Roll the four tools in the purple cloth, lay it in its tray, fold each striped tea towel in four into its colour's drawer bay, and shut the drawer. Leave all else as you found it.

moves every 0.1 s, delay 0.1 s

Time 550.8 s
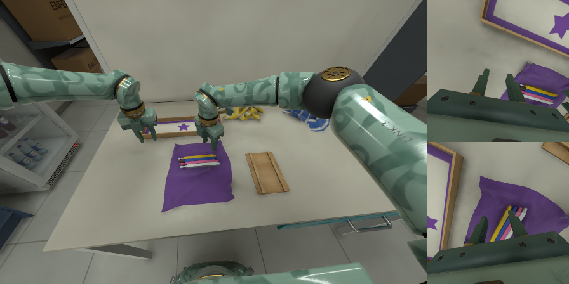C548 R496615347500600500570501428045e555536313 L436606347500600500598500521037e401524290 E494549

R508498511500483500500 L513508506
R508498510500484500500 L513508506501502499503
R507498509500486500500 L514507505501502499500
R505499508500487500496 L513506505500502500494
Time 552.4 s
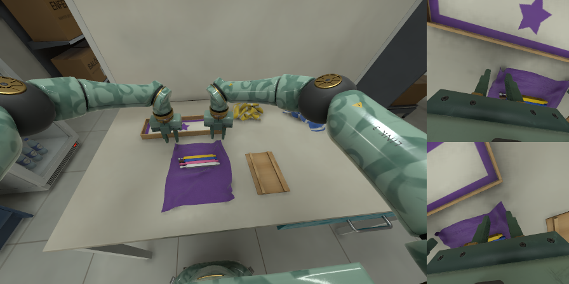C548 R505618360499600499600501494032e554540313 L455618355500600500599500511032e420535299 E494549

R502502502501496500500 L503501501
R501501501500498500500 L502501500
R500500500 L501500500
hold
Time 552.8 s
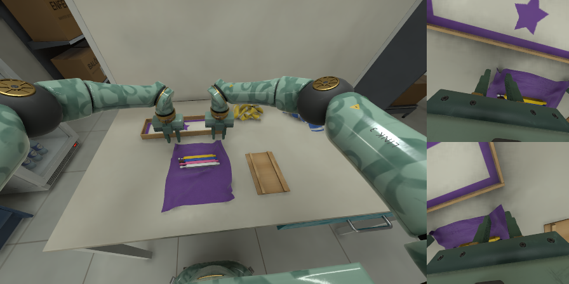C548 R505620361499600500600501501032e554541313 L456619356500600500599500510032e421536299 E494549

hold
hold
R500503499500499500500 L501504499
R500507499500499499505 L502509499500500500505
R500511499500498499500 L502513499
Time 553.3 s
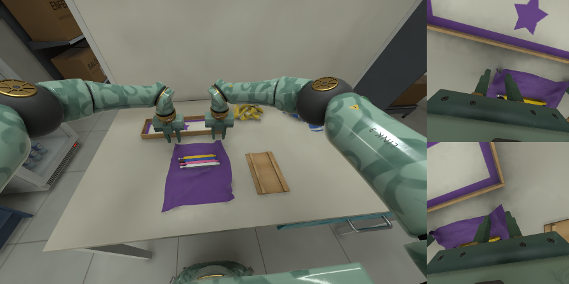C548 R505620361499600500600501501032e554541313 L457620356500600500599500510032e422536299 E494549

R500512499501498500500 L502514500501500500497
R501511499501498500500 L502513500
R502508500 L501509499
R501504500500499500497 L501504499
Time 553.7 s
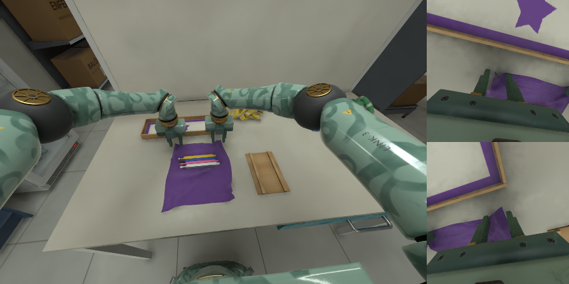C548 R506625361500600500600500504037e553544312 L457626356500600500599500510034e423540299 E494549

L500501499
hold
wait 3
R500500499 L500500500
R500502499 L500502500
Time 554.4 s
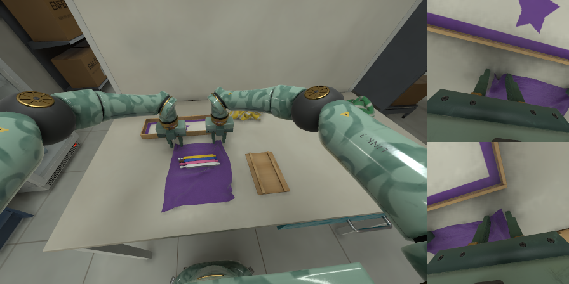C548 R506626361500600500600500505034e553545312 L457627356500600500599500510034e423541299 E494549

R500503500 L501503499
R500503500 L500504499
R500503500
R500504500
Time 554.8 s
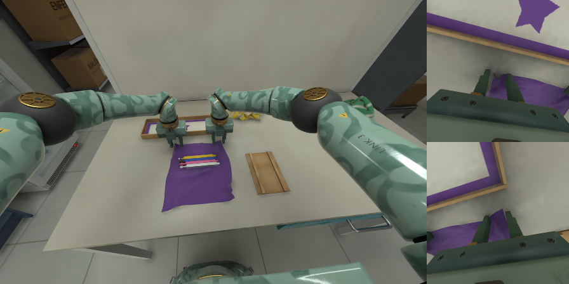C548 R506627361500600500600500505034e552546313 L458627356501600501599499510034e423541300 E494549

R500504500500500500494 L500503499499500500495
R499503500 L501503499
R499503500500500499496 L502504500500501501494
L502503500500501501500
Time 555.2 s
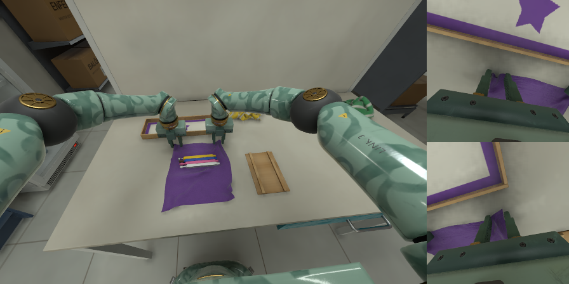C548 R505627361499600500600501505024e552546313 L458627356501600500599499510024e424542300 E494549

R499503500500500499495 L502503499500500500495
R498503500
R498503499500500500495 L501503500500500501495
R498503499 L502503500
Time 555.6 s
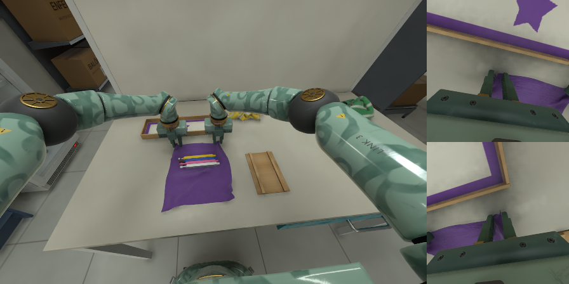C548 R505627361500600500600500505019e551546312 L458627356501600501599499510018e424542300 E494549

R499503499500500500496 L502504500499500500496
R498503499 L502503500
R498503500500500499497 L502503500500500500496
R498503500 L502503500
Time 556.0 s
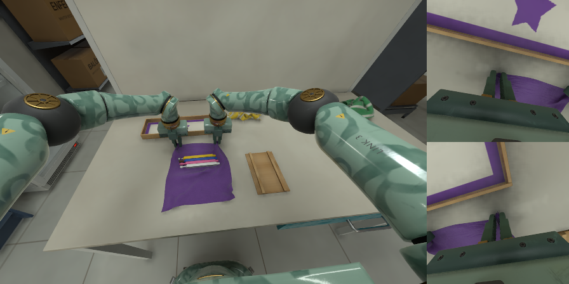C548 R504627361500600500600500505009e551546312 L459627357501600500599499510010e425542300 E494549

R499504499500500500495 L502503500500501501495
R498503499 L502503500500501501495
L502504500500500500500
hold
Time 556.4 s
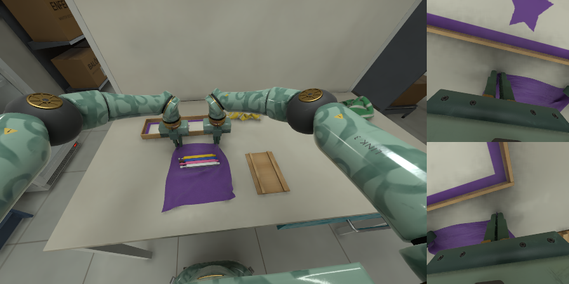C548 R503627361500600500600500505002e550546312 L460627357500600500600500510008e426542300 E494549

L500503499
hold
R500504500
hold
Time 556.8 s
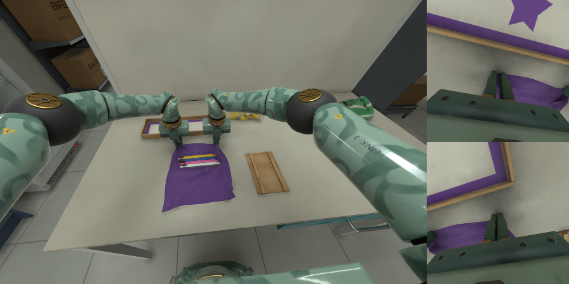C548 R503627361500600500600500505002e550546312 L460627357501600501599499510008e425542300 E494549

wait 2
R500502500 L501501499
R499500499501499500500 L501499499500500501500
R499497499502499500500 L501496499502500501500
R499494499503499500500 L501493498503500500500
R500491498504500501500 L500491497503500500500
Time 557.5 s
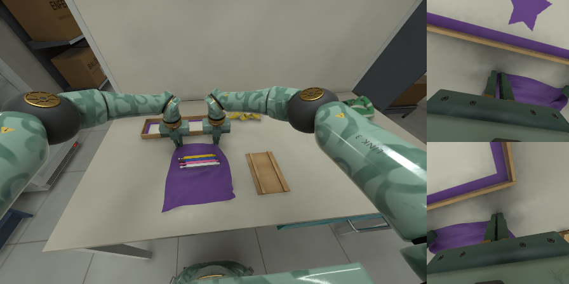C548 R503627360500600501600500506002e551545312 L461626356500600502600500510008e425541300 E494549

R500489496505500501500 L500489497504500501500
R501488496506500501500 L500488496506500501500
R501488494506500500500 L500488494507500501500
R501486491507500500500 L501487491507500500500
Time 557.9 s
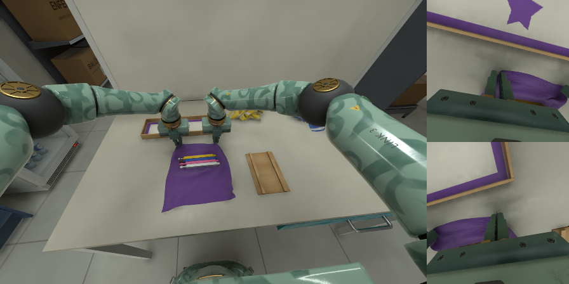C548 R503623359499600509600501506002e556541313 L461622355499600508600500510008e421536299 E494549

R501486488508500501500 L502486489508500500500
R502487485509500501500 L502486486509500501500
R502488484510500501500 L501488485509500501500
R501489484510500501500 L502489484509500501500
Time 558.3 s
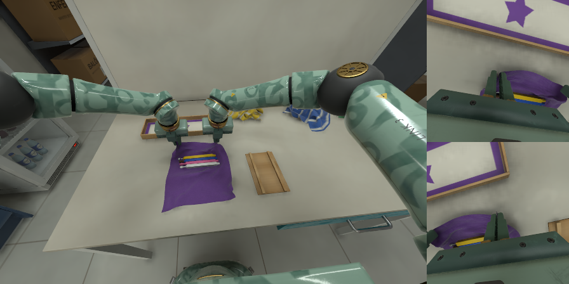C548 R503617355498598521600501506002e563534313 L461617351498598520600500510008e415528297 E494549

R501492483509500501500 L502491483509500501500
R502495482508500501500 L503494482509500501500
R503496483509500501500 L503496482509500500500
R502498484509500501500 L502499483509500501500
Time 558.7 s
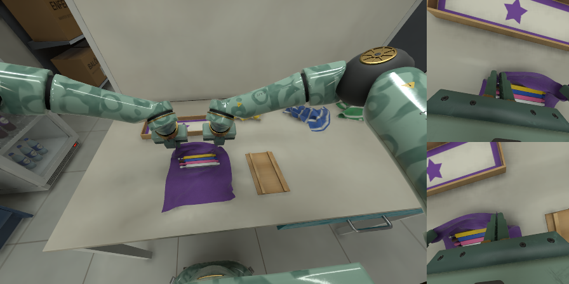C548 R504614348496594534600502506002e567528312 L462613344497594534600500510008e411522294 E494549

R501500484509500500500 L501501484509500501500
R501503485508500500500 L502502484508500501500
R502504486507500500500 L501503485508500501500
R501505488507500501500 L501504488507500501500
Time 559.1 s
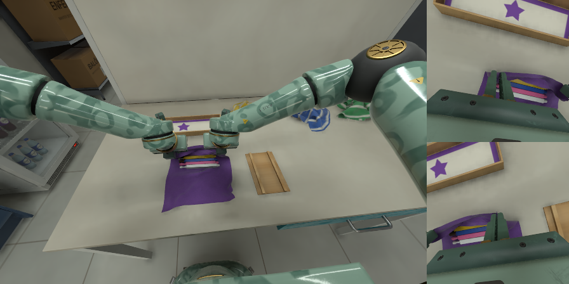C548 R504614341495588547600502507002e568526312 L463613336496588547600500509008e411520294 E494549

R501506489506500501500 L501506489506500501500
R501507490505500500500 L501507491505499501500
R500507492504500500500 L501508492504500500500
R501508493503500500500 L500509493503500500500
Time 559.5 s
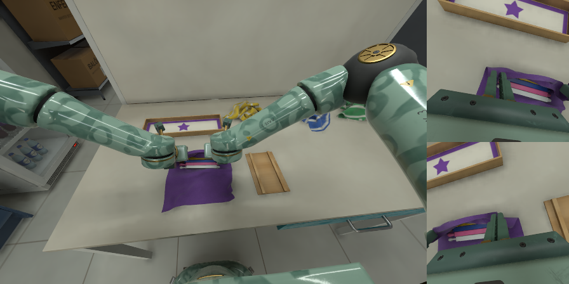C548 R505616337494584554600502507002e566528312 L463615332495584554600500510008e412522294 E494549

R501508494 L500509494
R502508495501500500500 L501507495501500500500
R501506496 L501506497
R500503498
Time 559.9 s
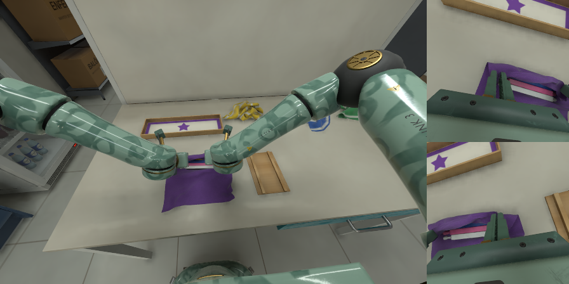C548 R505620334494582557600502507002e564530312 L464619330495582556600500510008e413525296 E494549

L500501499
hold
hold
R502499499500500500515 L498499499500500500515
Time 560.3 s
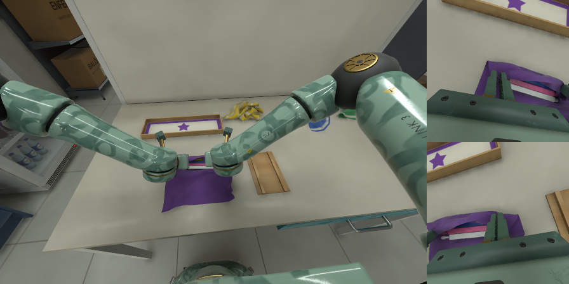C548 R505621334494582557600502507002e564531312 L464620330495582556600500510008e413526296 E494549

R504499499500500500522 L496499498500500500516
R505498499 L494498498
R505497499499500500509 L494498498499500500510
R505495499497500500500 L495495497498500500500
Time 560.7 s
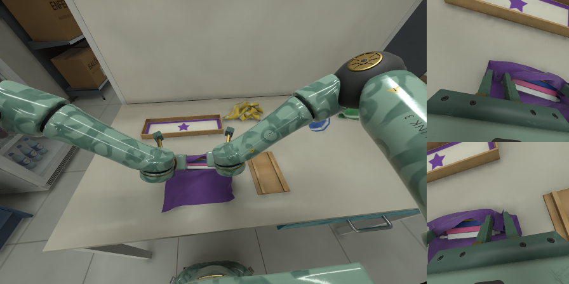C548 R507620334494582557600502507033e565530312 L462619329495583556600500510034e412525295 E494549

R505492498495500500507 L495492496496500499506
R505488497493500500500 L496488495493500499500
R504486498492500499504 L496487493491500499500
R502487500490500498500 L495488490490500499500
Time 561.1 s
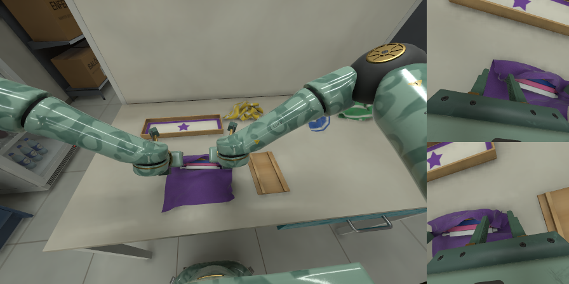C548 R509616333494587550600503507044e570527312 L460616327496587550600500510040e408522293 E494549

R499489503488500498503 L494491487489499499500
R498489507486500499500 L495491482488499499500
R498489510485500499500 L497490479487500499500
R498490512486500499500 L498492477487501499500e490495493
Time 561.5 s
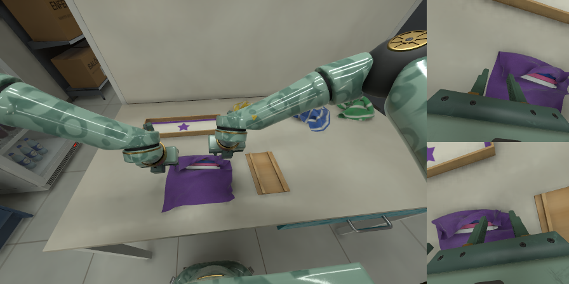C548 R509611336497595530600502507047e573523310 L458611320497595532599500510040e403516288 E494549

R497492511487500499503 L498494479488500499500
R497494509489500499500 L498496483490500499500
R498496507493500499500 L499497489493500499500
R499498503497500499500 L500498494
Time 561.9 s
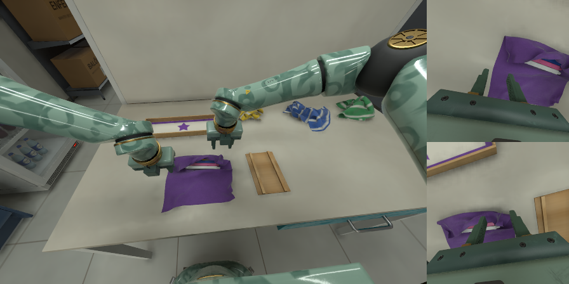C548 R508608340498599516600501506050e571523311 L457609313499598520600499510040e400515286 E494549

R500499500499500500500
hold
hold
R500504499496500499494 L500501496499500500500
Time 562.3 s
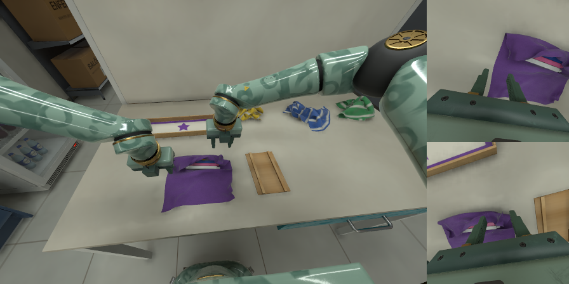C548 R507608340498599514600501506050e570523311 L457609312499598518600499510040e400514286 E494549

R501508498492500499486 L501502492498500500500
R501512496489500499500 L502503489497500500500
R502514496488500499496 L503504486496500500500
R502515497488500499500 L504505483496500500500
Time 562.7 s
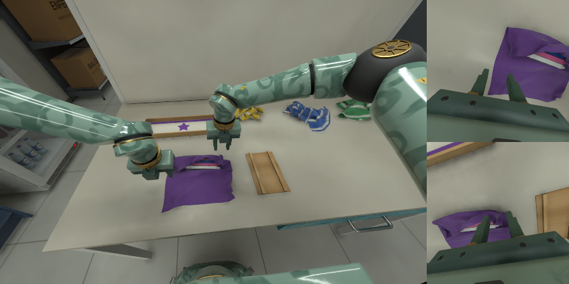C548 R508613339500600499600500506032e568528312 L458610308499599514600500510040e400515287 E494549

R501515498490500499500 L504506482495500500503
R500516497492500499500 L505506481495500499500
R500515497494500499500 L505506481495500499500
R500512498496500499500 L504506481495500500496
